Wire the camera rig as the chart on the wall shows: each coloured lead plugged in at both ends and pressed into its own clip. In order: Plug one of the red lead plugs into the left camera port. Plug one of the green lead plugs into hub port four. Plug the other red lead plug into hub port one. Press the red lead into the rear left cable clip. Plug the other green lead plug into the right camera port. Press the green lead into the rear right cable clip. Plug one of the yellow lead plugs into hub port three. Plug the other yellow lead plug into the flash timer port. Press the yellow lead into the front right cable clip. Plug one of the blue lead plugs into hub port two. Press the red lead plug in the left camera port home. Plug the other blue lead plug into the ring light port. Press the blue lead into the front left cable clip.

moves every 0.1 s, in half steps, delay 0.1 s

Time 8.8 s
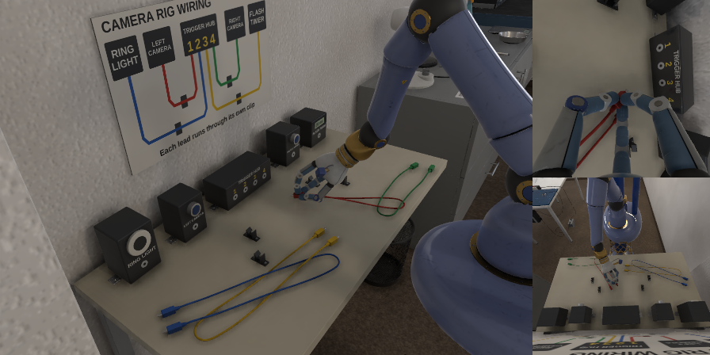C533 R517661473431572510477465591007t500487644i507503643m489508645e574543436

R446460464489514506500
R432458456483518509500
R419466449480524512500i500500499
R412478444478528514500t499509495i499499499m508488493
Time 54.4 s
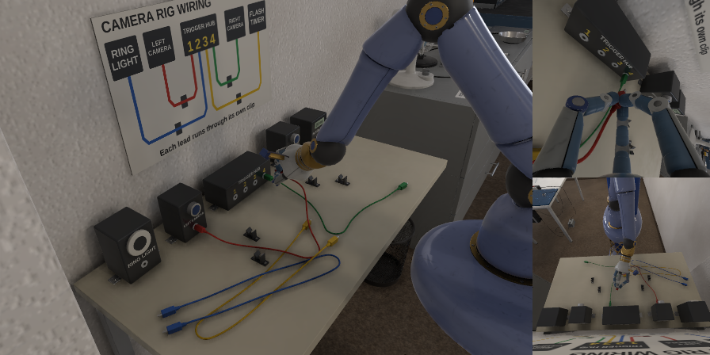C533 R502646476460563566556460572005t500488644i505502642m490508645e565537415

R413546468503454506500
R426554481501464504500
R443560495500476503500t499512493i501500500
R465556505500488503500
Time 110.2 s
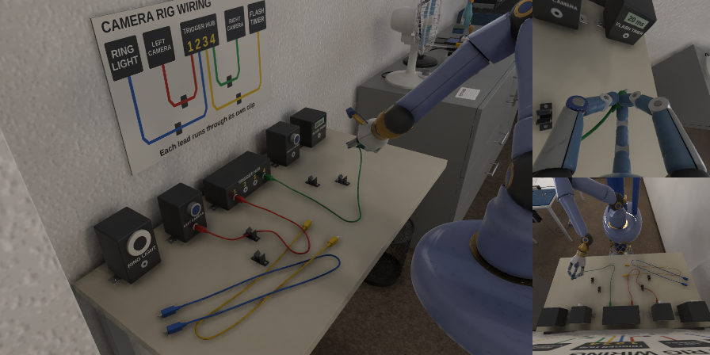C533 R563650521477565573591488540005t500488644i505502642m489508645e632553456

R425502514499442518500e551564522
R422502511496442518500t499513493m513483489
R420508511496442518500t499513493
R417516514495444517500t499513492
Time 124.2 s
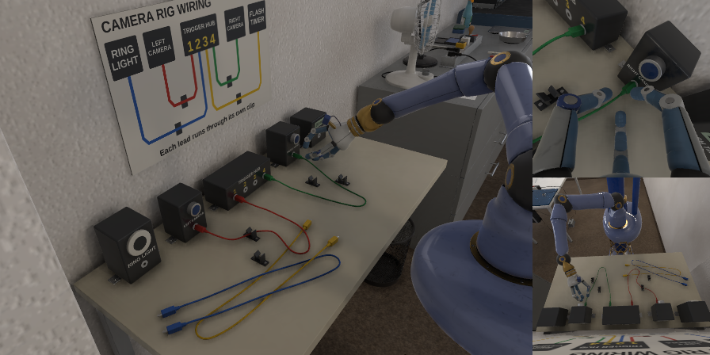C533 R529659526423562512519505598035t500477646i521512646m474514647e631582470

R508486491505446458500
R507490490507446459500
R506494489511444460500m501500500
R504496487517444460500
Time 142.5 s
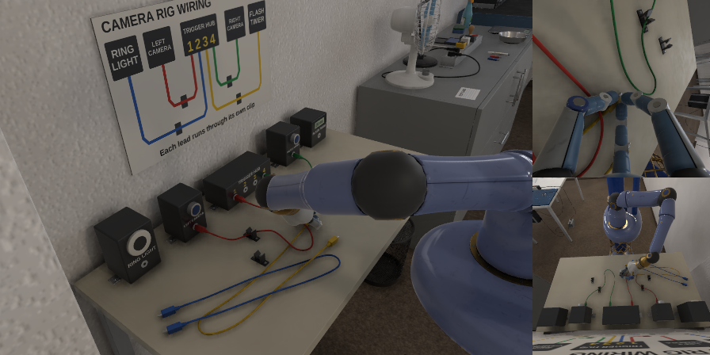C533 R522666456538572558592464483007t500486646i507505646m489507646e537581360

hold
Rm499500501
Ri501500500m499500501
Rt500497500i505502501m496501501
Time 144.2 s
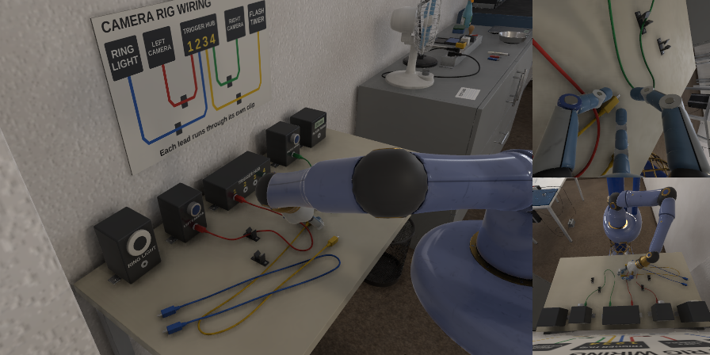C533 R522665456538572558592464483031t500477647i520512646m479512646e537580360

hold
R497506492
R494512483500502500500
R494518486500504500500
R496518493
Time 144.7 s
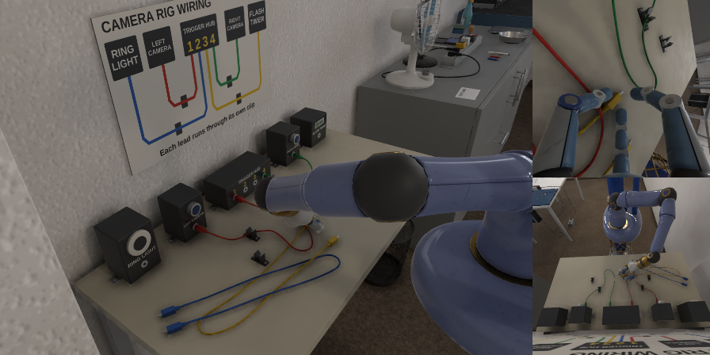C533 R522667454539571558592464482031t500477647i520512646m479512646e537581359

R499512499
hold
Rt500496502m499499501
Rt500495502
Rt500494502m498498501
hold
R503508500t500498502i498499500m500497500
R503514500496502499500t500501501i493496500m503497500
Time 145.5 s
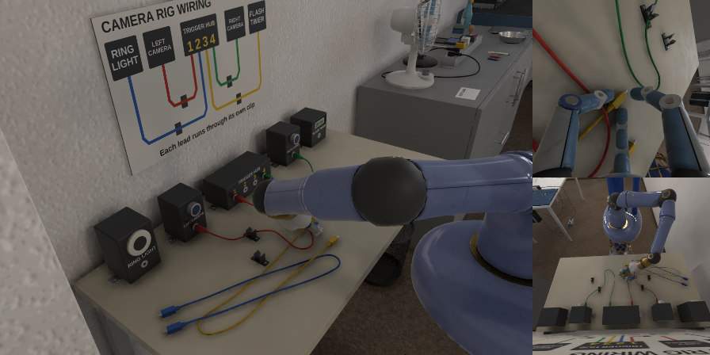C533 R521668454539571558592465481028t500479645i520512646m481512646e537583359

R504518499t500502501i492495500
R504518499t500501502i496498500m502497501
Rt500499503i496498500m501497501
Rt500494503i499500500m497498501
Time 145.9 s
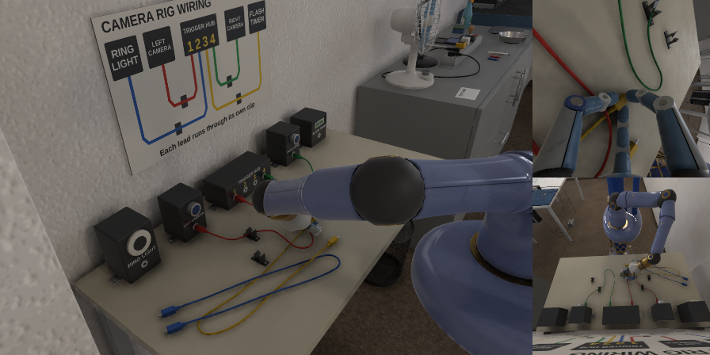C533 R521669453540572557592465481015t500487643i514508646m487511646e536583360

Rt500500501i491495496m505493497
Rt500506497i484491491m512488492
Rt500510495i480488487m517486488
R504504501m516487489
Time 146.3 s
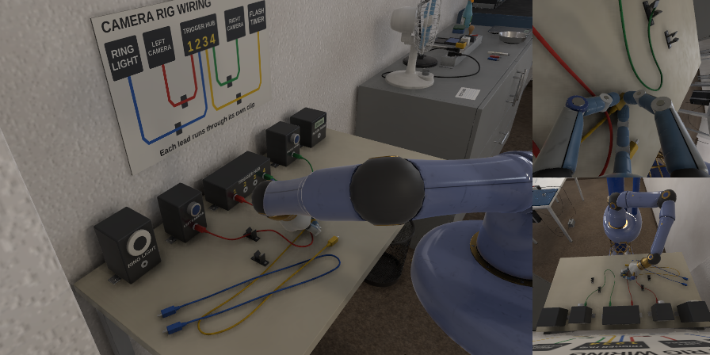C533 R521669453540572557592465481010t500489643i511506645m489510645e536583360

R504498501i482490489
R504488504
R507480507
R509476511
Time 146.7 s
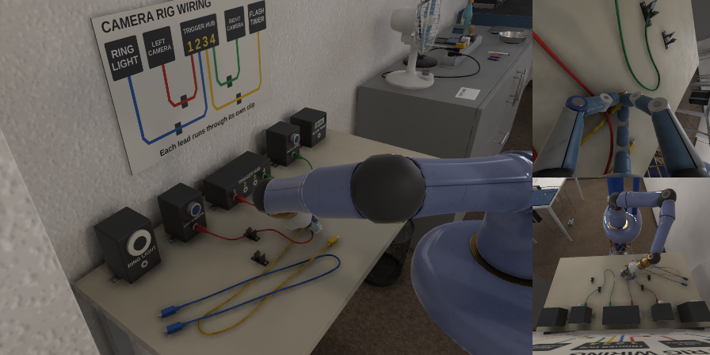C533 R522668454540572557591464481004t500488644i503502641m490509645e537582360

R510478513t500506498i498499499m509491495
R507486510
Rt500505498i498499499m507492495
Rt500495503i510506507m494499503
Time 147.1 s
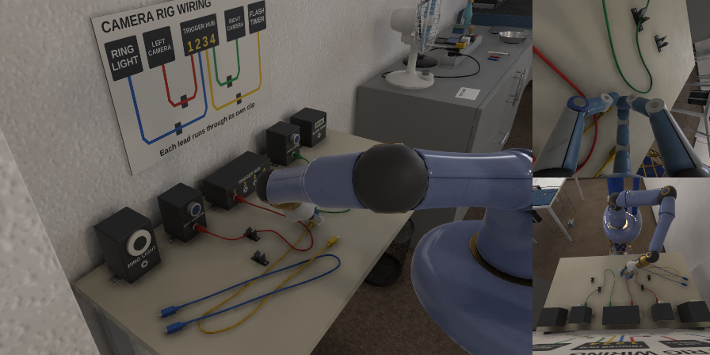C533 R523664456540572556591464481000t500489644i501500640m493508644e537579361

Rt500500501i506504504m500496500
Rt500498502i511507506m495499502
hold
R499500499
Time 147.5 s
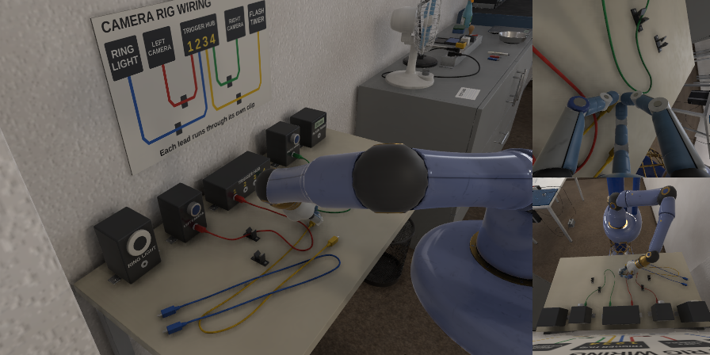C533 R523664456540572556591464481007t500487646i509505645m490506645e537579361

R496504493
R493510487
R491514489
R494516494
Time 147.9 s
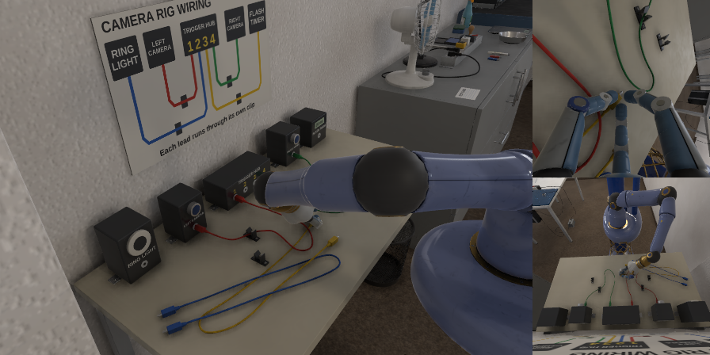C533 R522665454540572556591464481012t500486647i512507646m488507646e537580360

R500512500
R503506506
R506504511m495498502
R511504517m494498503
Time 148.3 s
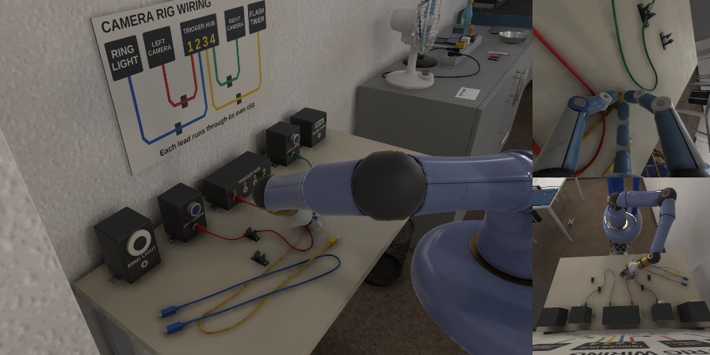C533 R522667454540572556591464481010t500486647i512507646m492508644e537581360

R514504520m493498503
R514502520m491498504
R513502518m490499504
R512502517m489499505
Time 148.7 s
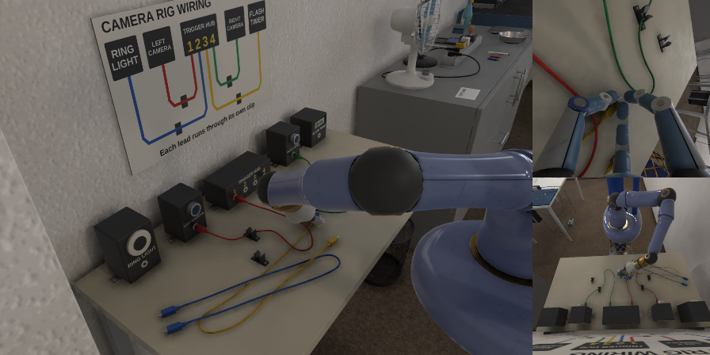C533 R524666458540572556591464481009t500486647i512507646m493506644e536581362

R509502511m488499505
R503498506m489499504
R501498501m489499503
hold
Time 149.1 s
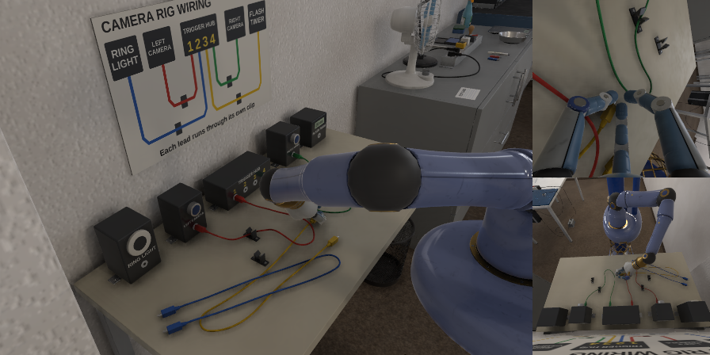C533 R525666459540572556591464481012t500486647i512507646m488507647e536580363

hold
hold
R500498500t500496500i504502500m490500501
R499492499t500491500i508505501m494505499
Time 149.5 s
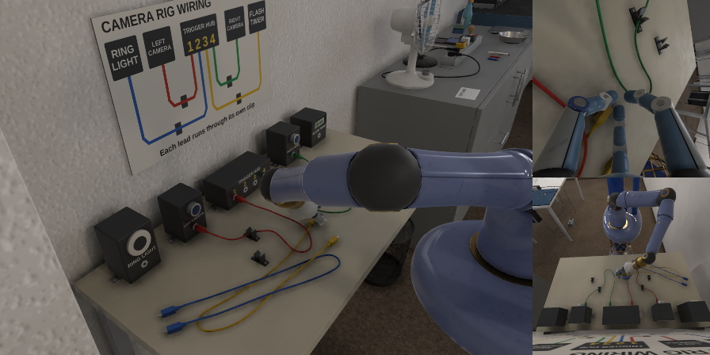C533 R525666459540572556591464481016t500486647i512507646m481506649e536580363

R490490496t500491500i508505500m499505498
R482492493503500500500
R479496490m502502499
R480500492
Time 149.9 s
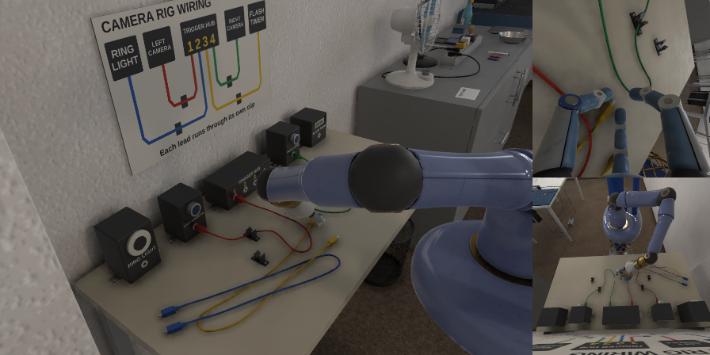C533 R523664458540572557591464481031t500477647i520511646m479511647e536580362

R489502494
R496500499
hold
hold
hold
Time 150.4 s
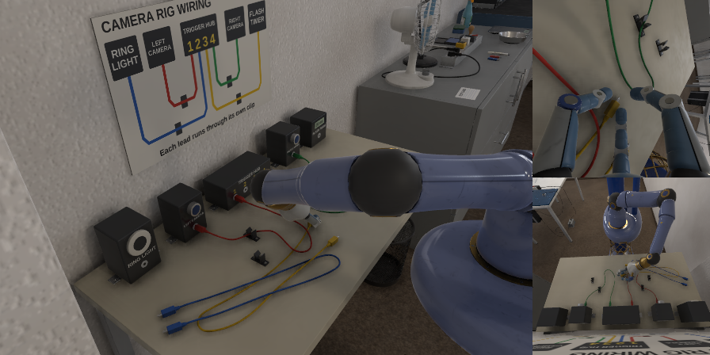C533 R521664457540571557591464481031t500476647i520512646m480512647e536581362

R510508493500486500500
R515516487500474500500
R513520487500480500500
R506520494500492500500
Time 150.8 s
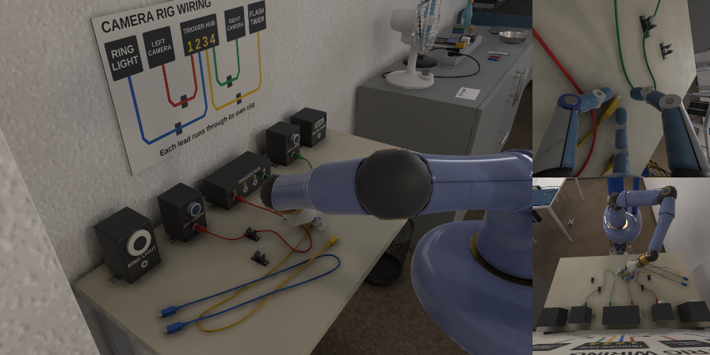C533 R523667456534571561593464491031t500476647i520512646m480512647e538580359

R501514499
hold
R503508500
Rt500496502m498499500
Rt500499502i498499500m501497500
R503510500t500502501i493496500m503496500
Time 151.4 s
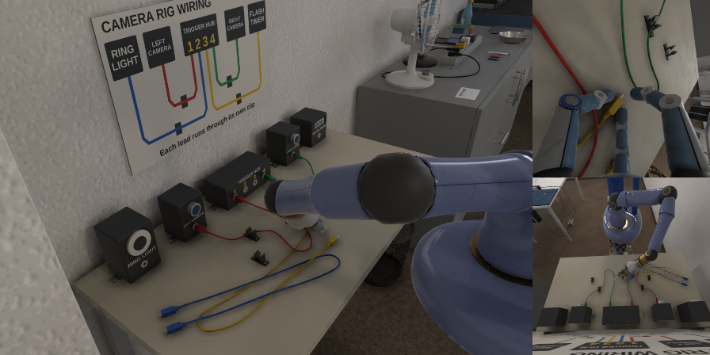C533 R522668455532571562593465492028t500480645i520512646m481513646e538581357

R503514500499500499500t500502501i492495500
Rt500502501i496498500m503497500
Rt500501502i496498500m502497501
Ri498499500
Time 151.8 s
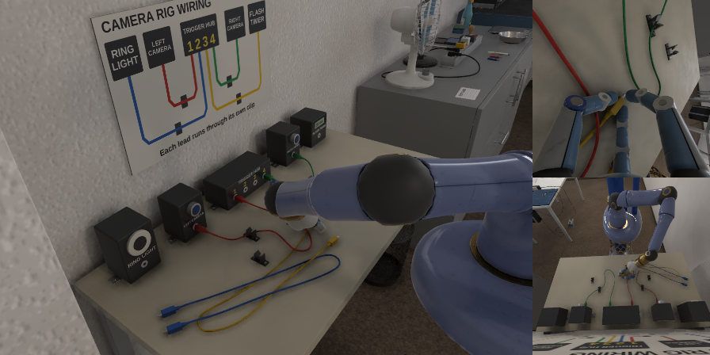C533 R522669455532572562593465493015t500486644i514508646m487510646e538581357

Rt500501500i492496497m504495498
Rt500507496i485491491m513490492
Rt500510495i482490489m516488489
R506502503t500509496i488493493m514489491
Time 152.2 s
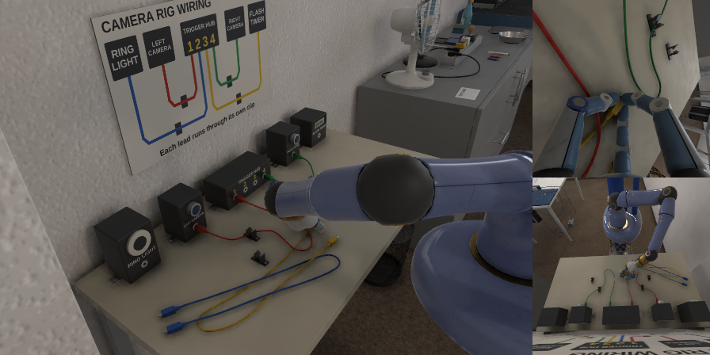C533 R522669455532572562593465493006t500489644i506504643m489510646e538581357

R504496504i490494494
R507494507t500508496
R510492513t500506497i493496496m510491494
R512494517t500504498i496498498m507493496
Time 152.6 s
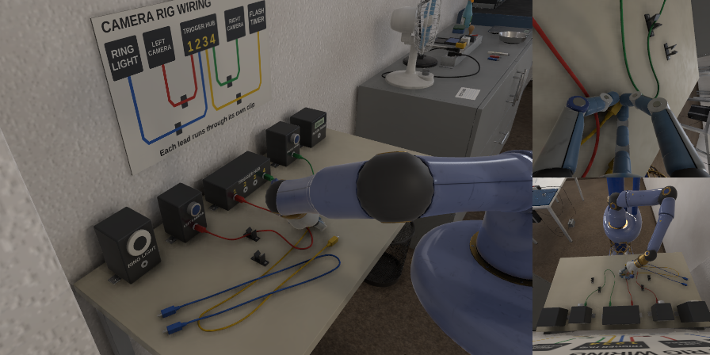C533 R524668456532572562593464493006t500488645i505503643m489509645e538580358

R513496521t500504499i497499499m506493497
R513500521t500504499m506494497
R513502518
R510504513i498499499
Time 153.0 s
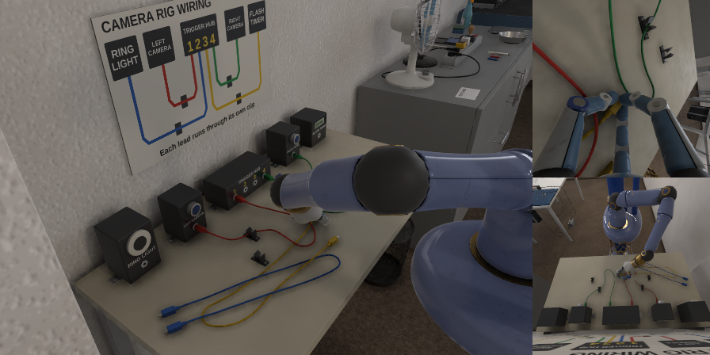C533 R526668460532572562593464493007t500487646i506503644m489509646e537579360

R506504508t500503499i499500500m505495498
Rm504496498
Rt500502499i500501500m503496498
Ri501501500m503496498
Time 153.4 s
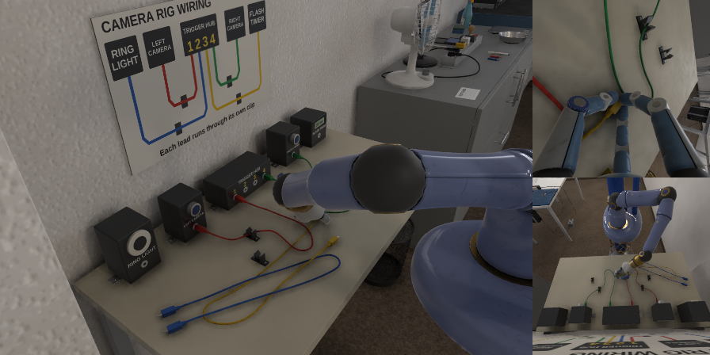C533 R527669462532572562593464493007t500487646i506503644m488509646e537580361

hold
Rt500501500i501501501m502497499
Ri500500501m501499500
R500502500t500499500i499500500m499500500
R500500500t500498500i500500499m499501500
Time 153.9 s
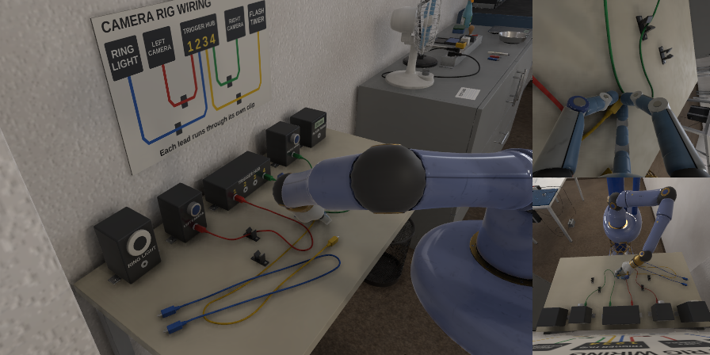C533 R527668462532572562593464493009t500486646i507504645m488509647e537580361

R499498499t500497500i502501499m498501499
R497490494t500496500i503501500
R494486489t500493500i508504501m495502500
R493484485t500493500i511506502m494502500
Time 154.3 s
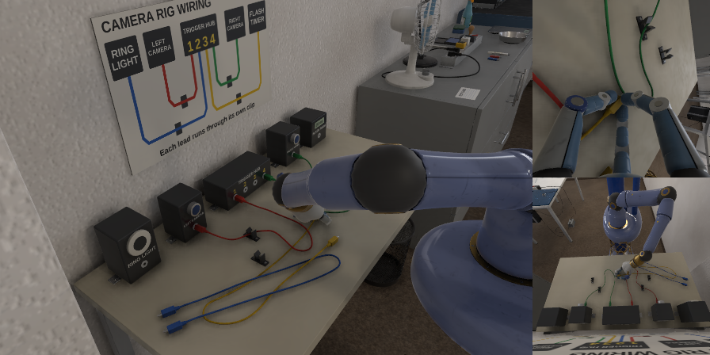C533 R527668461532572562593464493012t500484646i508504644m486510646e537579361

R493488485t500495501i510506502
R497492492
Ri504503501m498500500
R500500500t500499500
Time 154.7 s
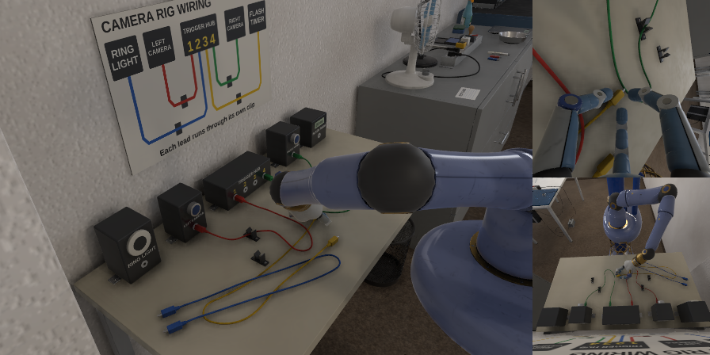C533 R526665459532572562593464493028t500477646i518510646m481512646e539578359

hold
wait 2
R501508501500502500500
R503514503500504500500
R501516504
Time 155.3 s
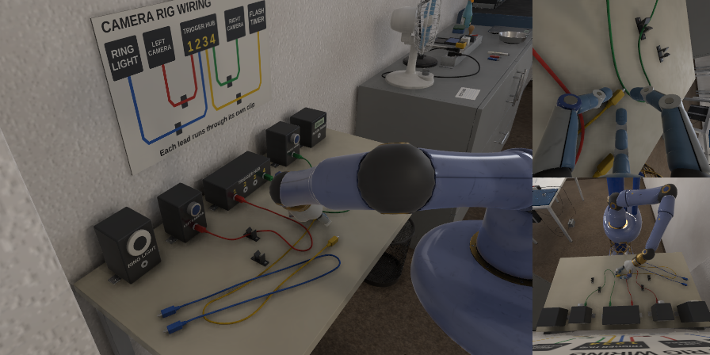C533 R526666459533572562593464492031t500476647i520512646m480512646e538578359

R500514503
R501510501
hold
R503506500
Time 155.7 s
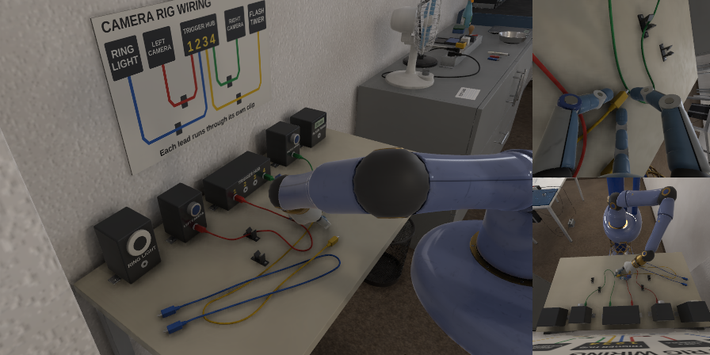C533 R526668459533572562593465491029t500479645i520512646m480512646e537580360

Rt500497502m499499501
Rt500499502i498499500m501498501
R503510500t500505501i496498500m506496500
R503514500t500503501m503497500
Rt500503501i496497500m503496500
R504510501t500501502i496497500m502497501
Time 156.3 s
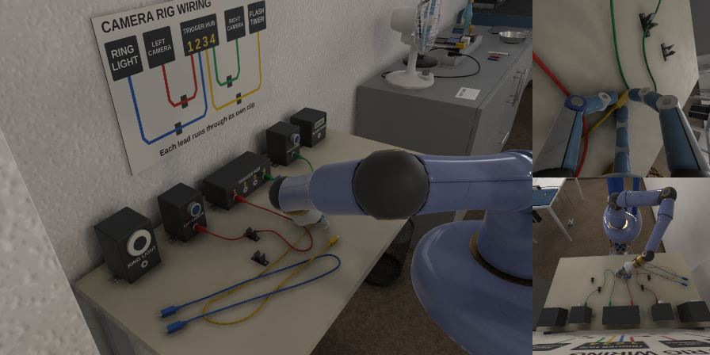C533 R525669459533572562593465491018t500486645i517510647m486511646e537581360

Rt500496502i496497500m499498501
R504508501t500498500i496498498m501496498
Rt500504498i490495494m508491494
Rt500509495i485491490m515488490
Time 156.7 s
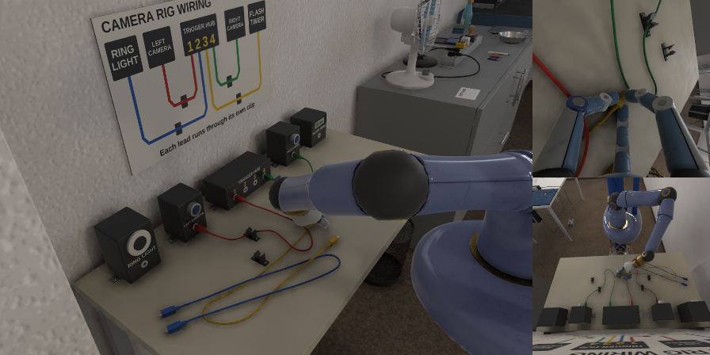C533 R525669459533572562593465491013t500487644i512507646m488510646e537581360

R504500501t500510495i486492490m516488489
R504492501t500510495i488493492
R501482501i490495494m515488490
R501476501t500508496i496498499m512489492
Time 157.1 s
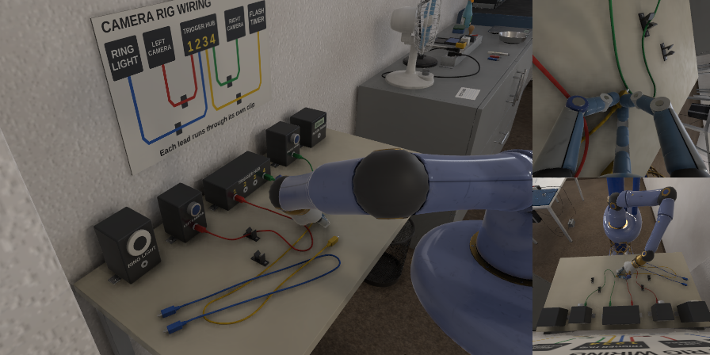C533 R526668459533572561593465491005t500488644i505503640m489509645e537580360

R500472500t500506497i501501501m509490494
R500472500i501501501
R500480500t500507497i501501501
hold
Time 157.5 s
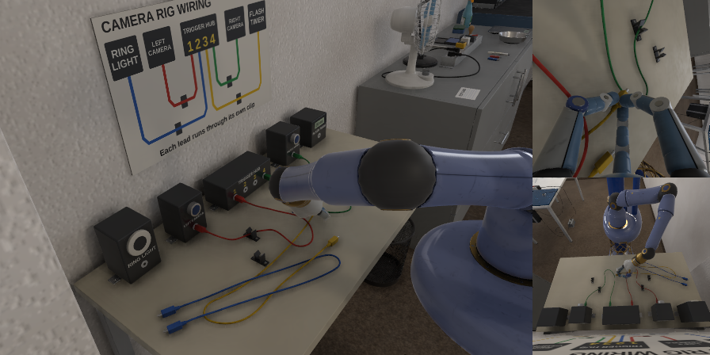C533 R526663459533572561593465491006t500488644i506503641m489509645e539577359

hold
Rm508489493
hold
hold
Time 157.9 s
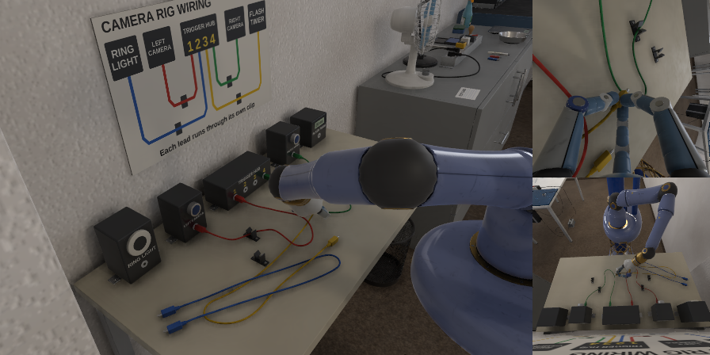C533 R526662459533572561593464491006t500488645i506504642m489509645e539576359

hold
Ri500499500m507489494
hold
R500496511500492500500
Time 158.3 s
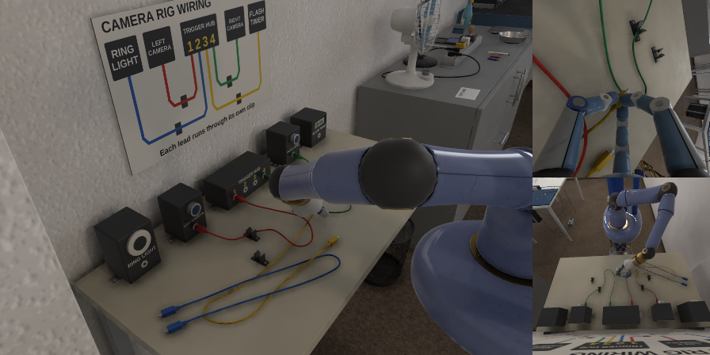C533 R526662459533572561593464491006t500487645i506503642m489509645e539576359

R496492533501474501500
R491488547503456500500
R485488550504446499500t500509495m508488494
R479488547506442500500t500511494i498498499m509487493
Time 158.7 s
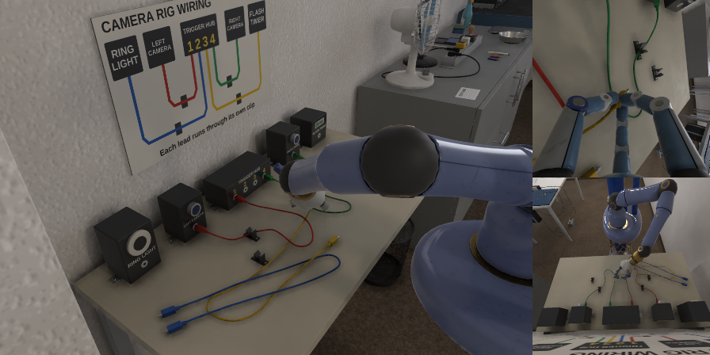C533 R524660466519571568593464511007t500487645i506503642m489508645e540573361

R475490543506442500500t499512493i496497498m511486491
R471494536504440501500t499513493m512485490
R465496530506438503500
R464498526506440503500e501470562
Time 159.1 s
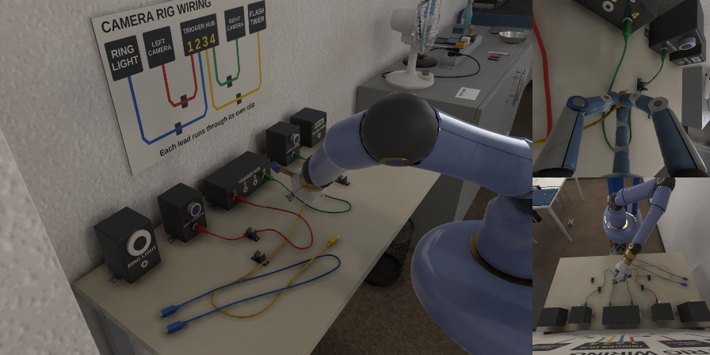C533 R517659475489568572580463547005t500488644i505502641m489508645e541565368

R461500523506440503500t499512493i498499499e498478568
R458502523503440503500e498484579
R455504526501438504500t499512493i499500500e497492589
R451506530501442504500e497502595
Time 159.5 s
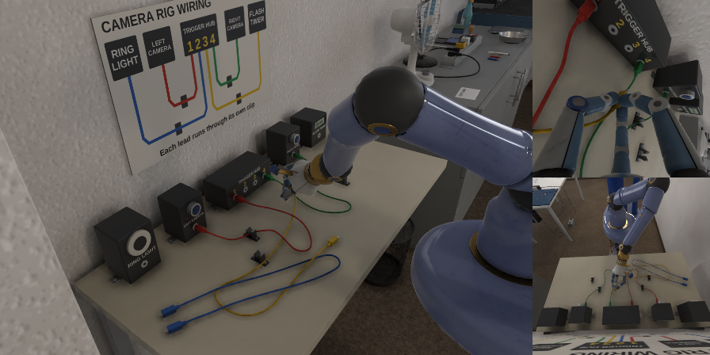C533 R508659480459566564554461575005t500488644i505502641m489508645e540560382

R448512536501448504500e494516592
R451516536501462504500t499513493i500499500m512484490e492524576
R462520530e492526551
R475514520e493520527
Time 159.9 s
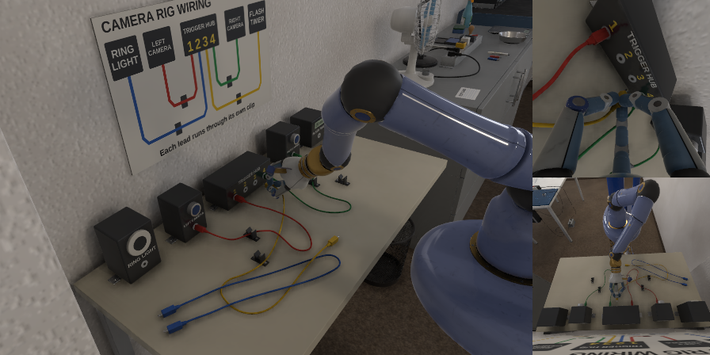C533 R497662486440564549529461587005t500488644i505502642m488508645e539563399

R487508510500498500500t499512493i501500500
Rt499509495i504502502m509486492
Rt499505498i508505504m505491496
Rt500504498i502502501m504494497
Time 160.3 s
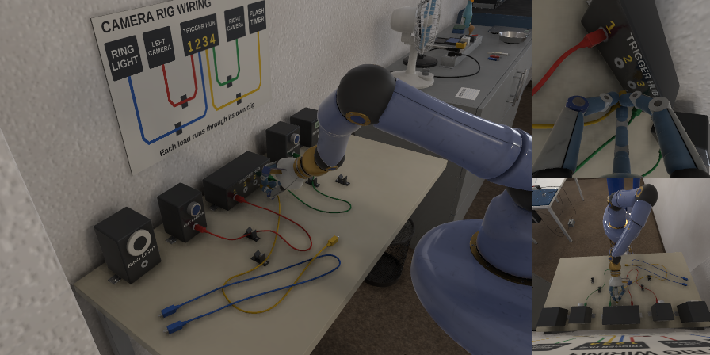C533 R494663488439564548528461588007t500487644i507503643m488508645e538566402

Ri499501499m504494497
Rt500506497
hold
hold
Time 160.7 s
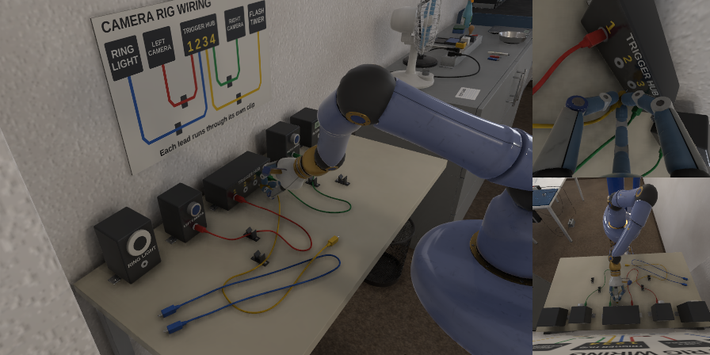C533 R494663488439563548528461588009t500487645i508504643m488508645e538566402

hold
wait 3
R497498506504494504500
R493496510506490508500
R490498510504492507500
